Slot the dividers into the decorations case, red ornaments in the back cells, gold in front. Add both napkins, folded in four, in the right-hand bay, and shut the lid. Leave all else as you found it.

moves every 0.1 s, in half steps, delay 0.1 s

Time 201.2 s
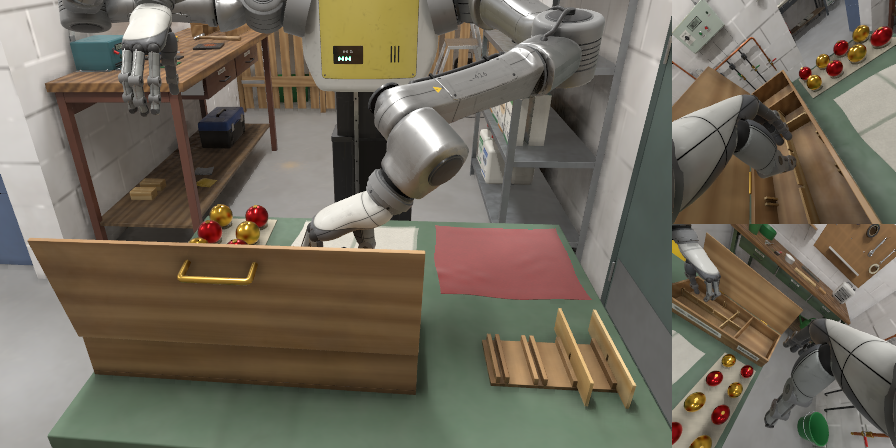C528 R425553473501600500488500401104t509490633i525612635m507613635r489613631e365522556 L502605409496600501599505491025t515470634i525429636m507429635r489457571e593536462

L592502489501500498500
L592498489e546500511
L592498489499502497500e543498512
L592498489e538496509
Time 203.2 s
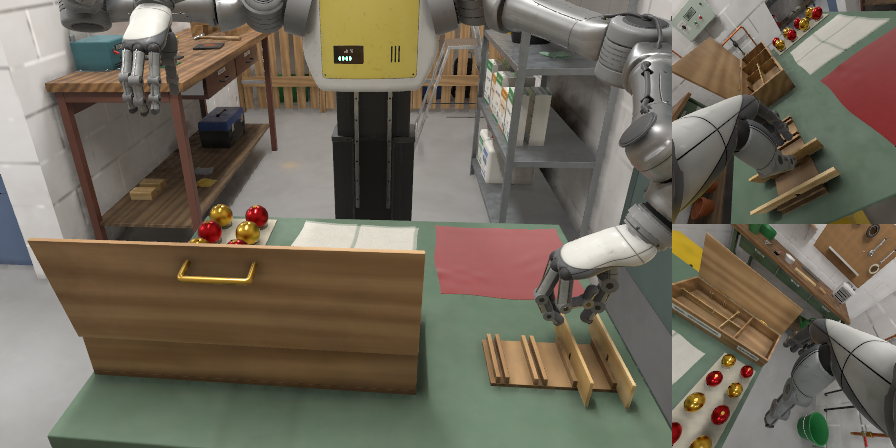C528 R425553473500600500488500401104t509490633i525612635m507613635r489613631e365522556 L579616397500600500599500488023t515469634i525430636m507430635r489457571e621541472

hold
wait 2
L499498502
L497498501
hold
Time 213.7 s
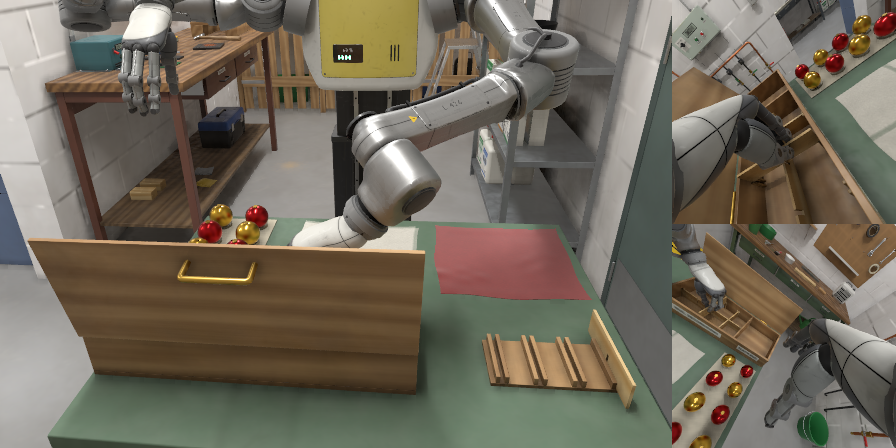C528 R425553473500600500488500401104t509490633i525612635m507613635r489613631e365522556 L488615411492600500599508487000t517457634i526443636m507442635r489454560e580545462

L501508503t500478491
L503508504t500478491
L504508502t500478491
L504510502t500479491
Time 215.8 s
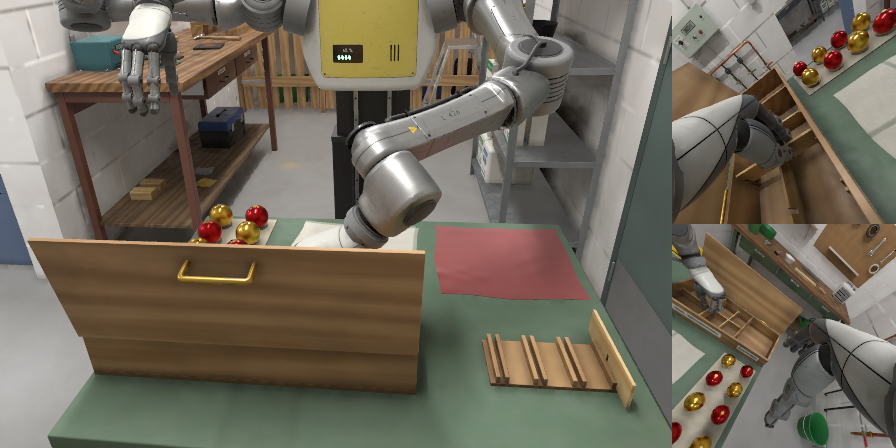C528 R425553473500600500488500401104t509490633i525612635m507613635r489613631e365522556 L489618411492600502599509487000t517457634i526442636m508442635r489454560e578547463

Lt500479491
Lt500479491
L504500502t500479491
L503502504503500499500t500479491
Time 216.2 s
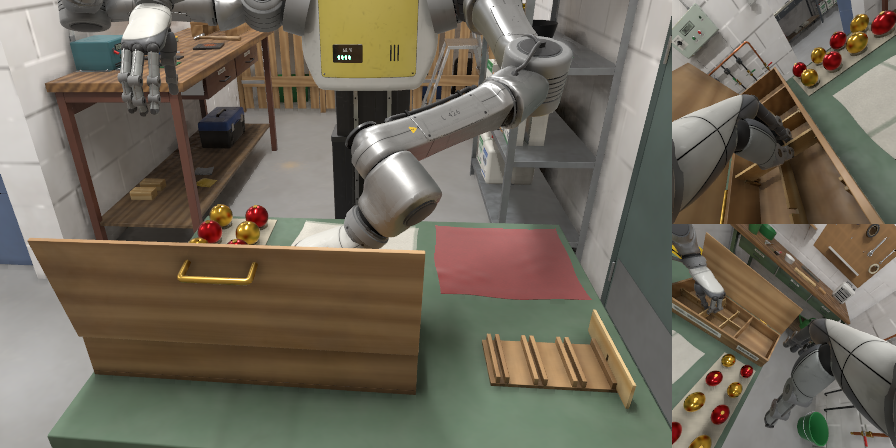C528 R425553473500600500488500401104t509490633i525612635m507613635r489613631e365522556 L489618411492600503599509487000t517457634i526442636m508442635r489454560e578547463

L503506504t500479492
L504508502t500479492
L504508502t500479492
L503508504t500479491i497513494
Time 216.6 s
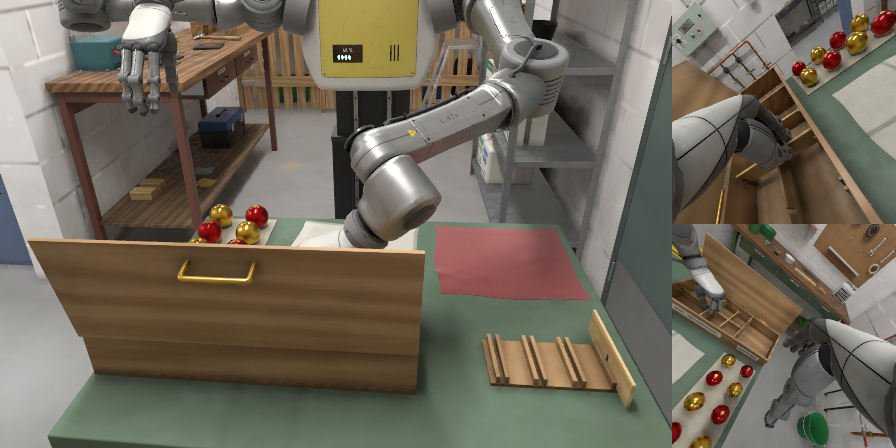C528 R425553473500600500488500401104t509490633i525612635m507613635r489613631e365522556 L489619411492600504599508487000t517457634i526442636m508442635r489454560e576548463

L503508504t500479491
L504508502t500479491
L503508504t500480492
L503508504t500480492
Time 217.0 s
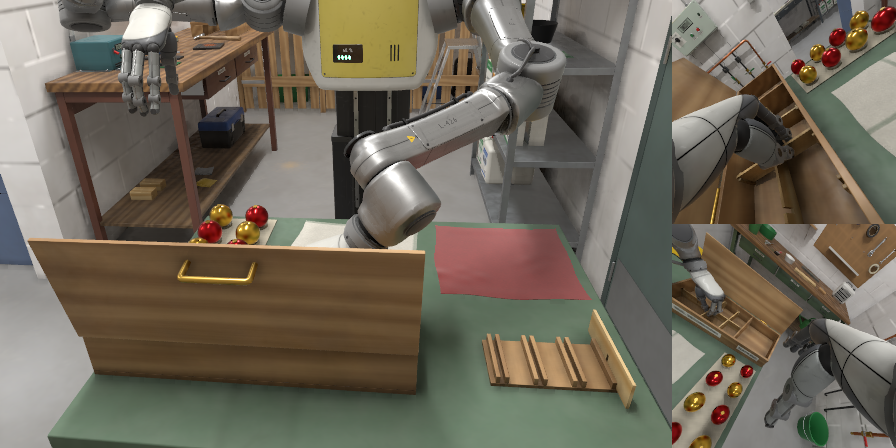C528 R425553473500600500488500401104t509490633i525612635m507613635r489613631e365522556 L489621411492600504599508487000t517456634i526442636m508442635r489454560e576550464

L503506504t500480492
L503506504t500480492
L503506504t500480492
Lt500480492
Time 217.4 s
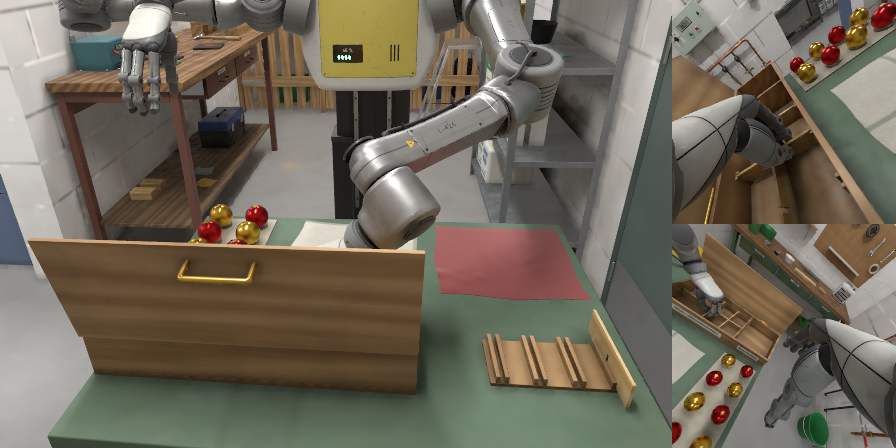C528 R425553473500600500488500401104t509490633i525612635m507613635r489613631e365522556 L489623411492600504599508487000t517457634i526442636m508442635r489454560e575550464

Lt500480492
Lt500480492
Lt500481492
L504500502t500491497i498506498m499504498
Lt500501500i500499500m500500501
Lm500499500
Li500499500
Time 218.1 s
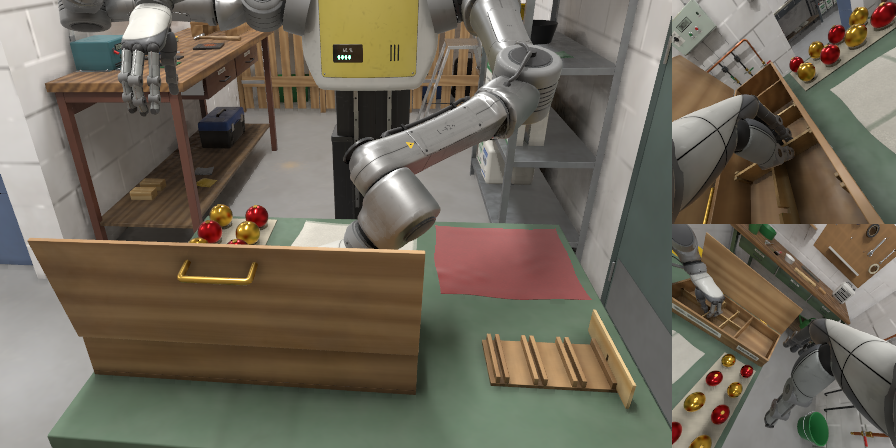C528 R425553473500600500488500401104t509490633i525612635m507613635r489613631e365522556 L489623411492600504599508487001t517458634i527440636m508440636r489454560e575551464

L503498504t500501500m500499499
Lt500501500i500499500
Lt499505500i500494500m500495500r500501501
L503492504t500502500i500497499m500498500r500501503
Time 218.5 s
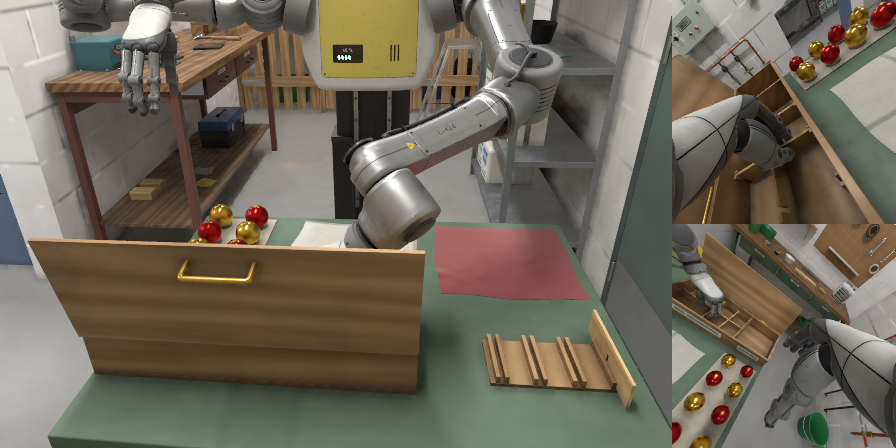C528 R425553473500600500488500401104t509490633i525612635m507613635r489613631e365522556 L489623411492600504599508487005t517460634i527438636m508439635r489454560e575551464

L503474504t499504500i500495499m500496500r500502505
L503452504t500502500i499499500m500499500r500501506
L504426502t499505500i499496500m499496500r500501506e512458488
L513416502t500503500i499499500m499498500r500501506e519450487
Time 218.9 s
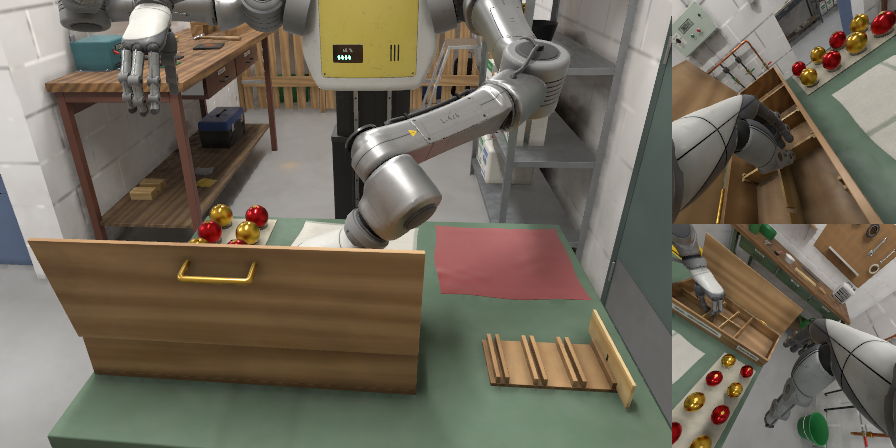C528 R425553473500600500488500401104t509490633i525612635m507613635r489613631e365522556 L489617411492600504599508487012t516463634i526434635m508435635r489456566e577548463

L537432498t499505500i500496500m499495500e531462491
L561458494t499505500i500495500m500495500e543480498
L581482488500500500500r500500501e553494505
L593494487501500498500e554500508
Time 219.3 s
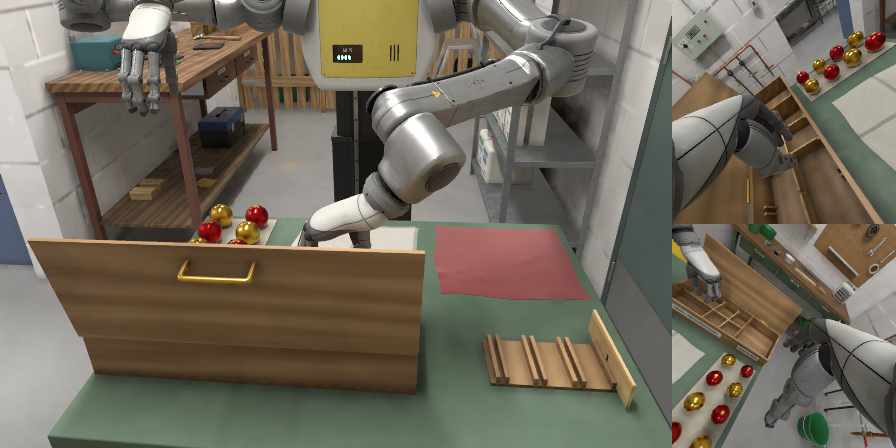C528 R425553473501600500488500401104t509490633i525612635m507613635r489613631e365522556 L500605409492600503599508487024t515470634i525429635m507429635r489457571e589539462

L596502489e553500510
L595498488499500497500
L593498487
L595498488499500497500
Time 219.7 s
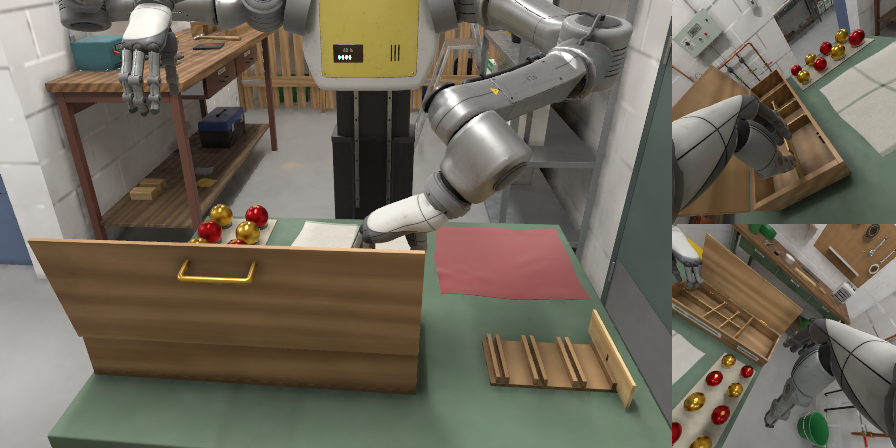C528 R425553473501600500488500401104t509490633i525612635m507613635r489613631e365522556 L519605406494600502599506487026t515470634i525428635m507429635r489457571e602539464

L595500488
L595500488499500497500e537494511
L595500488e531492508
L593498487499500497500
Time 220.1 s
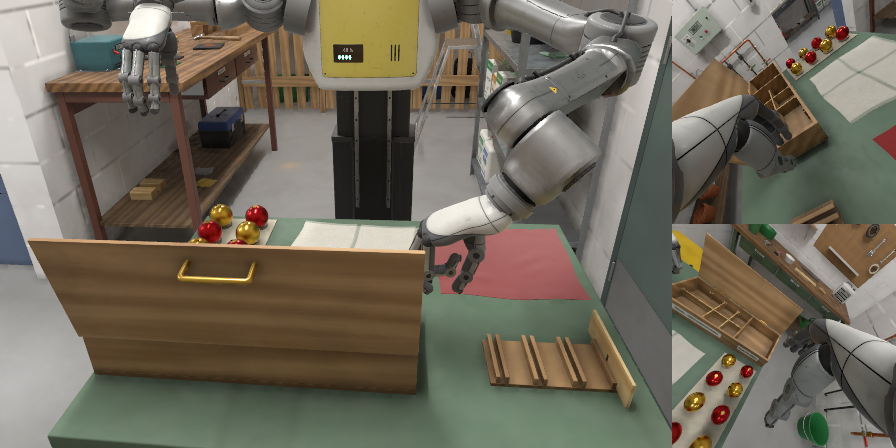C528 R425553473500600500488500401104t509490633i525612635m507613635r489613631e365522556 L539605403495600502599505487026t515470634i525428635m507429635r489457571e612538468

L595498488500500496500
L595500488
L595500488499500497500
L595500488499500497500e516494508
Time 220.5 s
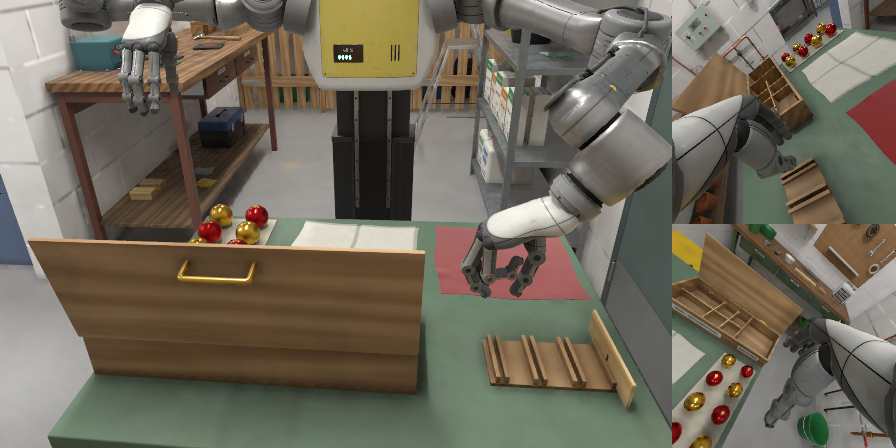C528 R425553473500600500488500401104t509490633i525612635m507613635r489613631e365522556 L558605400497600501599503487026t515470634i525428635m507429635r489457571e619538471

L593498487499500497500
L593498487499500497500
L593500487
L588506489500500496500i500501500
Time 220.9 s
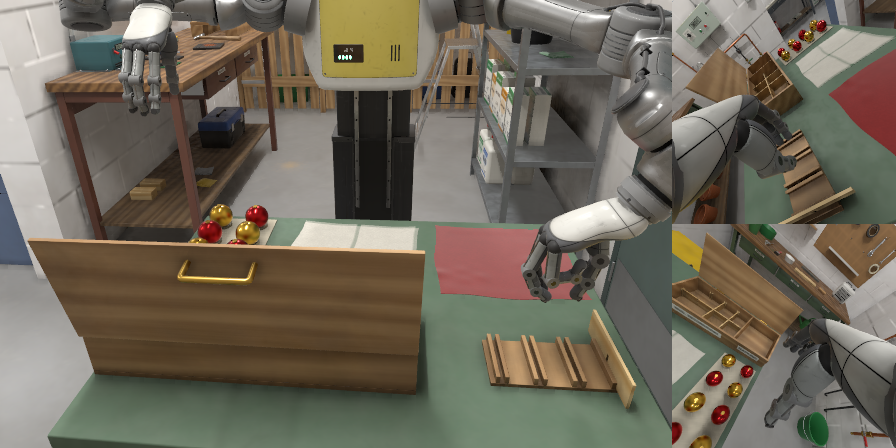C528 R425553473500600500488500401104t509490633i525612635m507613635r489613631e365522556 L578606397498600500599502487026t515470634i525428635m507429635r489457571e622537472

L573526491
L555544496t500499500m500501500
L531548500
L515540501
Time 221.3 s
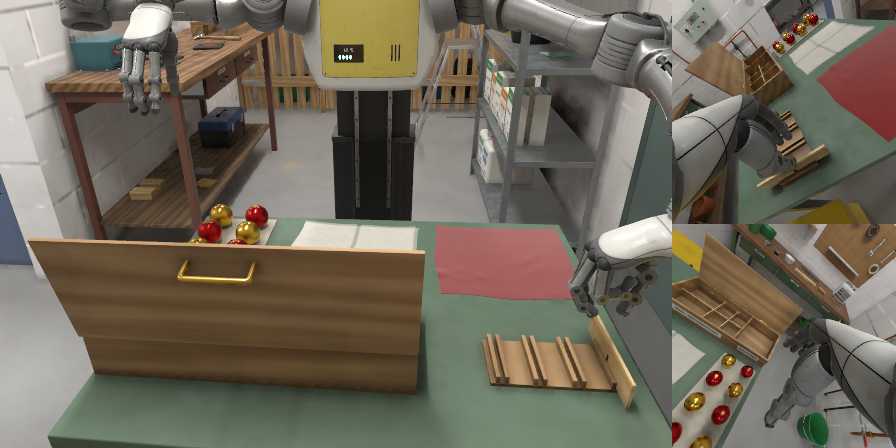C528 R426553473500600500488500401104t509490633i525612635m507613635r489613631e365522556 L590613395499600501599501487024t515470634i525429635m507429635r489457571e619541471

L505522503
hold
hold
hold
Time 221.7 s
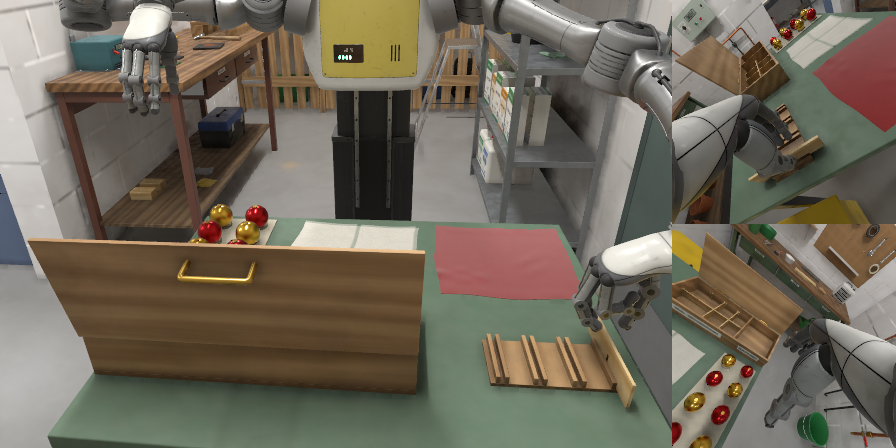C528 R425553473500600500488500401104t509490633i525612635m507613635r489613631e365522556 L591616394500600501599500487024t515469634i525429635m507430635r489457571e617543471

hold
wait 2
L498498504
hold
hold
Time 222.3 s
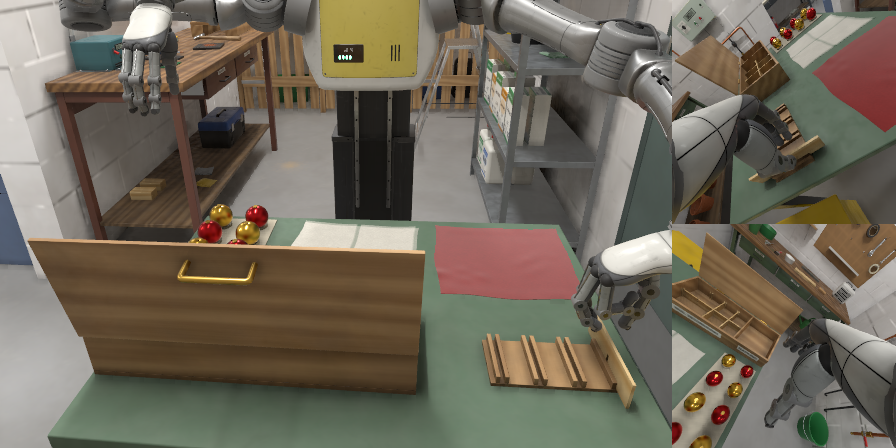C528 R425553473500600500488500401104t509490633i525612635m507613635r489613631e365522556 L591616394500600501599500487024t515469634i525429635m507430635r489457571e617543471

hold
L500504504t500498500m500501500e488498497
L499512506498498499500t501493498i500502499m500503499r500500499e492502494
L499522506t500498500i500502500m500502500r500500501
L499528506t500497499r500500499
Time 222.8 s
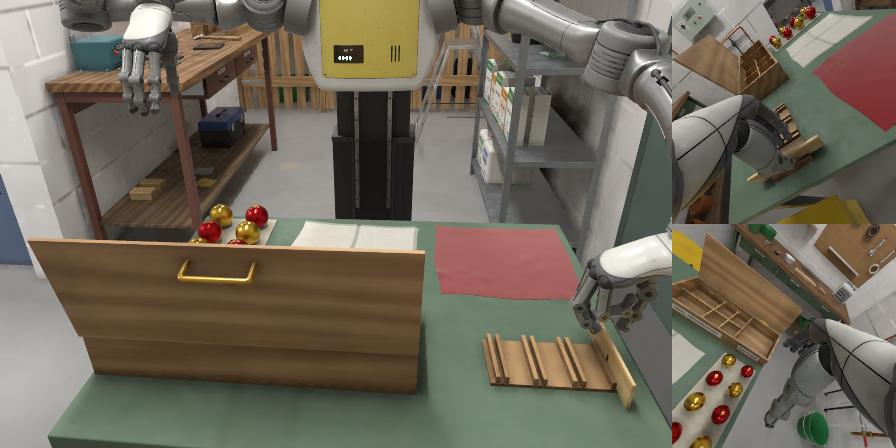C528 R425553473500600500488500401104t509490633i525612635m507613635r489613631e365522556 L591618395500600500599500488019t516466633i525430635m507431635r489457571e617543471

L497524505t500492498i499504499m500504499r500500498
L498514504t500501500i500501500m500501500r500500501
L500506504t500499500i500501500m500502500r500500501
Lt500493498i500504499m500504498r500500499
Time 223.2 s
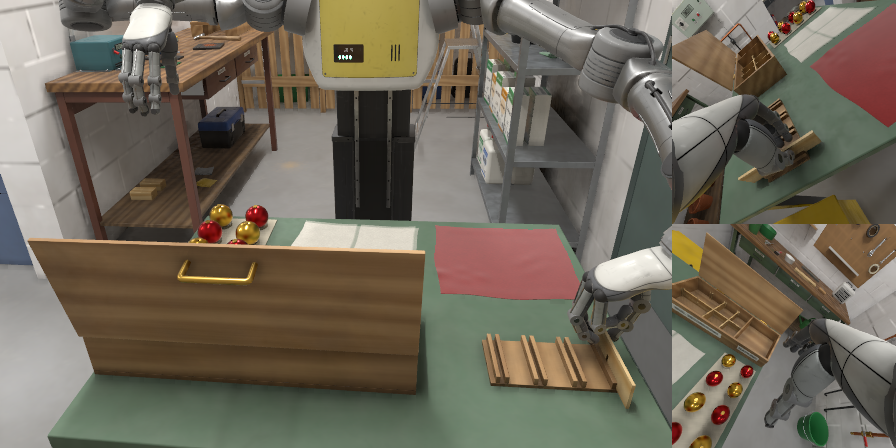C528 R425553473500600500488500401104t509490633i525612635m507613635r489613631e365522556 L590623395500600500599500488013t517463633i525433635m507434634r489457571e615546470

Lt499503501i500500501m500499500r500500501
Lt499499500i500501500m500501500r500500499
Lt499506502i501497501m500498502r500500501
Lt500499501i500502500m500503501
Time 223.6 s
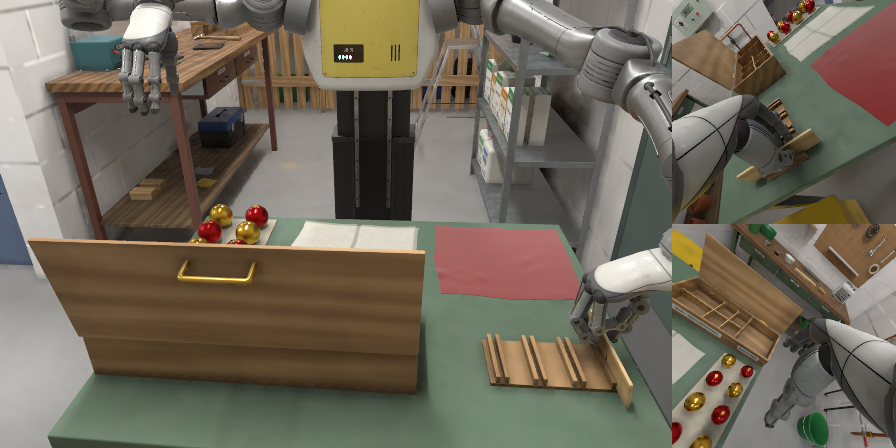C528 R425553473500600500488500401104t509490633i525612635m507613635r489613631e365522556 L590623395500600500599500488012t516463633i525434635m507434634r489457571e615546470

Li500503501m500504501r500500501
Lt501497500i500504500m500505500
Lt501496500i500505500m500505500
Li500506500m500505500
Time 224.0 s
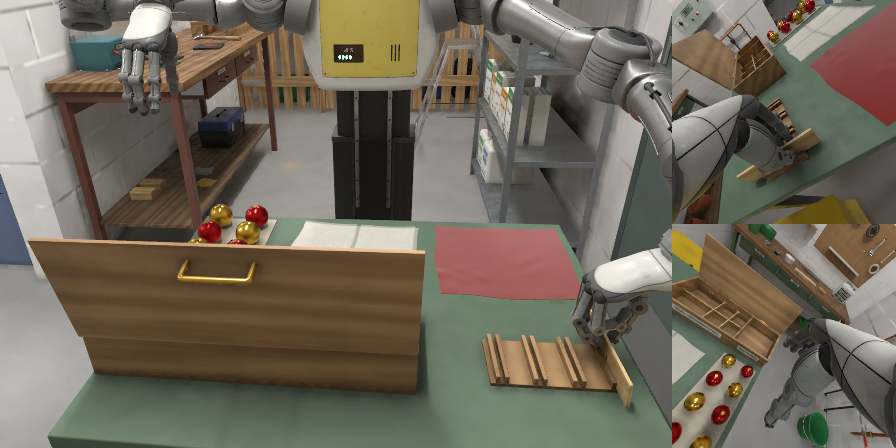C528 R425553473500600500488500401104t509490633i525612635m507613635r489613631e365522556 L590623395500600500599500488009t516462634i525436636m507438636r489457571e615546470

Lt500497500i500505500m500505500
Li500506500m500502500
Lt500495498i499503498m500503498r500500499
Lt501486495i498506497m499506496r500500497
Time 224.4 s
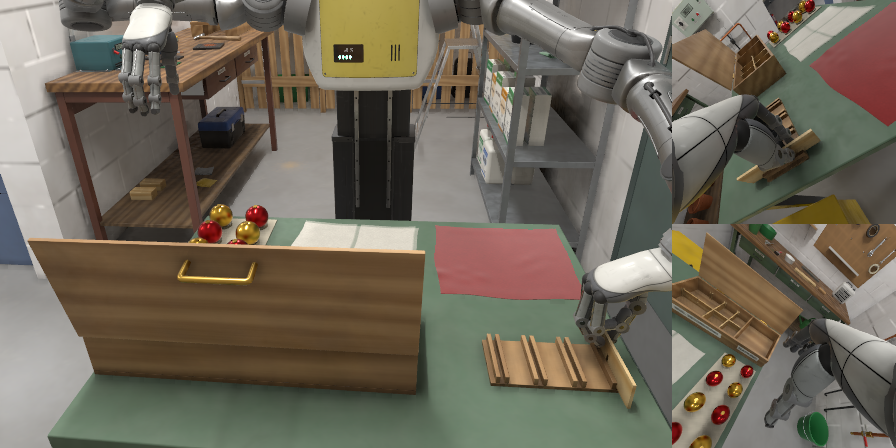C528 R425553473500600500488500401104t509490633i525612635m507613635r489613631e365522556 L590623395500600500599500488002t517460634i526442636m507442636r489457571e615546470

Lt502478491i498508495m499510494
Lt502478491i498509496r500500497
Lt502479492r500500497
Lt502480492r500500497
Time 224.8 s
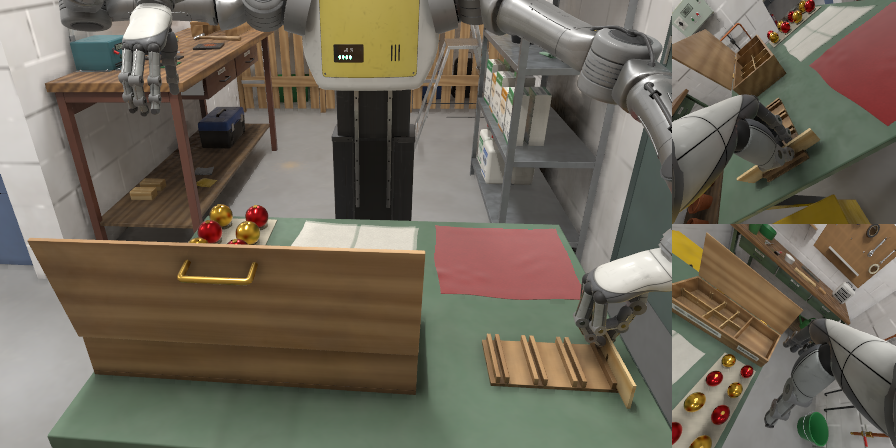C528 R425553473500600500488500401104t509490633i525612635m507613635r489613631e365522556 L590623395500600500599500488000t517458633i525443635m507443635r489457568e615546470

Lt502480492r500500497
Lt501480492m499510495r500499497
Lt501480492r500499497
Lt501480492r500499497
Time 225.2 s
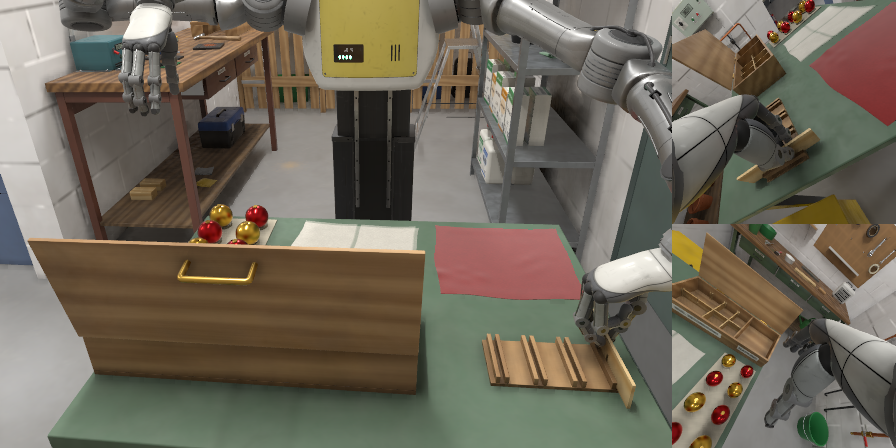C528 R425553473500600500488500401104t509490633i525612635m507613635r489613631e365522556 L590623395500600500599500488000t517457633i525442635m507443635r489456564e615546470

L500488504t501480492r500499497
L500468504t501480492
L500444504t501480492r500499499
L503424504t501480492r500499499
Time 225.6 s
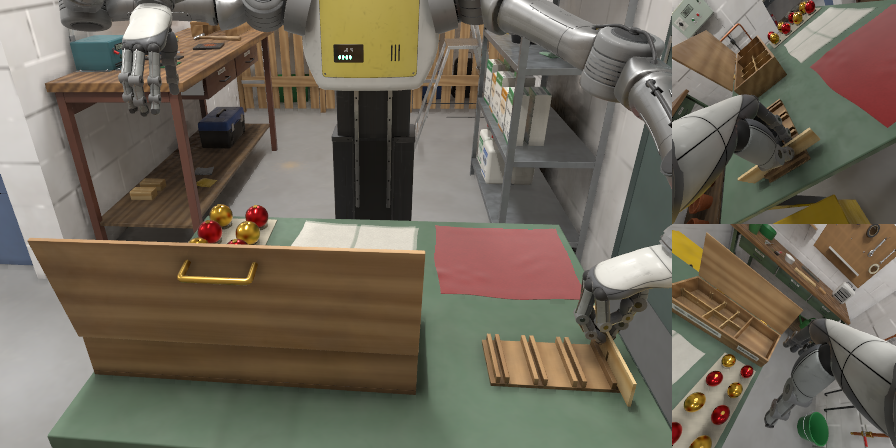C528 R425553473500600500488500401104t509490633i525612635m507613635r489613631e365522556 L590619395500600500599500488000t517457633i525442635m507443635r489455561e619543472

L498416504t501480492
L490420506t501480492e517458502
L473438509501500503500t501480492e512466503
L450462511t501481492e501482498
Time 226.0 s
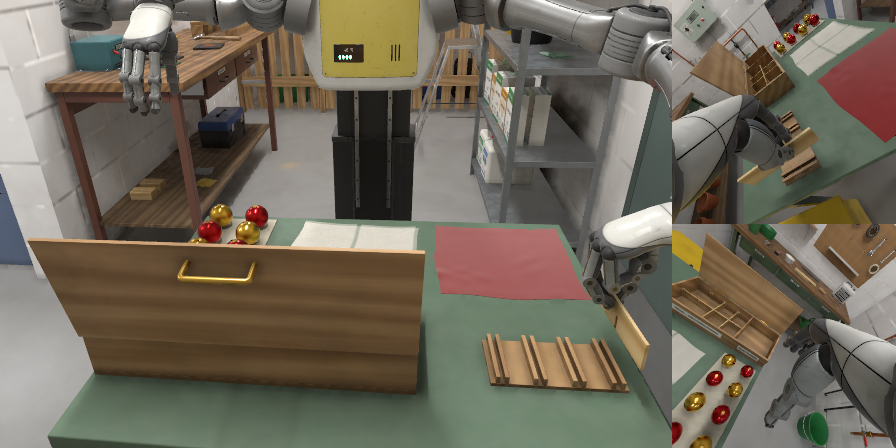C528 R425553473500600500488500401104t509490633i525612635m507613635r489613631e365522556 L589603395501600499599499488000t517457633i525442635m507443635r489454560e625534473

L431484514501500503500t501481492e493496497
L420492515500500504500t501480492e486502491
L414496516t501481492e484504492
L414498516500498504500t500481492e479506488
